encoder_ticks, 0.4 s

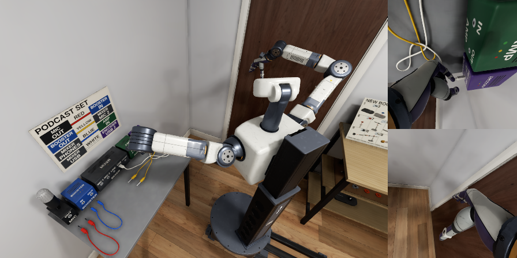R joints -10 127 30 102 112 -64 31, 516 -340 383, 0 0 -100, 100 0 0, 96, tips 15 -12 123, 21 106 124, 4 106 125, -13 107 122, -28 104 102. L joints -37 120 -11 102 50 19 -121, 562 437 75, 92 -39 -7, 13 12 98, 7, tips 15 -31 125, 15 -63 125, 7 -43 71, -10 -41 64, -22 -39 59. Torso joints 579. Base. Camera -331 564 939, 66 -33 -68, -45 -89 0
1933,3498,2391,3205,3320,1320,2397,96,15,-12,123,21,106,124,4,106,125,-13,107,122,-28,104,102,1626,3414,1928,3204,2621,2266,671,7,15,-31,125,15,-63,125,7,-43,71,-10,-41,64,-22,-39,59,579,0,0,2048

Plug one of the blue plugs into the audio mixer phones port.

1932,3499,2392,3203,3321,1319,2396,96,15,-12,123,21,106,124,4,106,125,-13,107,122,-28,104,102,1715,3445,1850,3250,2633,2275,676,6,15,-31,124,15,-63,125,6,-43,74,-10,-41,66,-21,-40,59,578,0,0,2048
